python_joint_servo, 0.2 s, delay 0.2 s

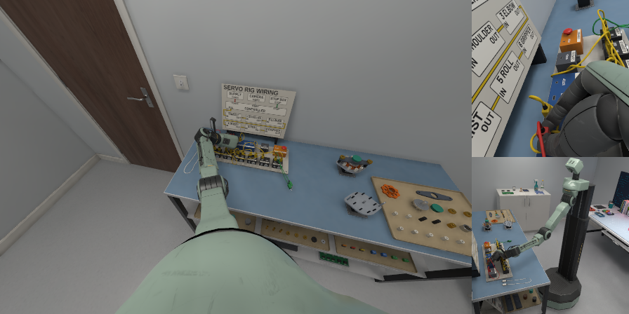R joints -7 45 45 -53 -77 151, 855 -99 78, 73 -27 -63, -45 -89 -14, 0, tips 17 43 149, 22 67 151, 8 54 76, -13 51 67. Torso joints 621. Base. Head -8 50. Camera 106 -11 778, 64 -9 -76, -13 -99 0
arm.servo_j([-0.121, 0.794, 0.786, -0.927, -1.352, 2.631])
arm.gripper.move(0.000)
arm.move_thumb(0.017, 0.043, 0.149)
arm.move_index(0.022, 0.067, 0.151)
arm.move_middle(0.008, 0.054, 0.076)
arm.move_ring(-0.013, 0.051, 0.067)
torso.move(0.621)
base.move(0.000, 0.000, 0.000)
head.move(-0.133, 0.869)

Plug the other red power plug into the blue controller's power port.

arm.servo_j([-0.120, 0.805, 0.760, -0.926, -1.343, 2.639])
arm.move_thumb(0.022, 0.065, 0.142)
arm.move_index(0.026, 0.046, 0.143)
head.move(-0.131, 0.869)
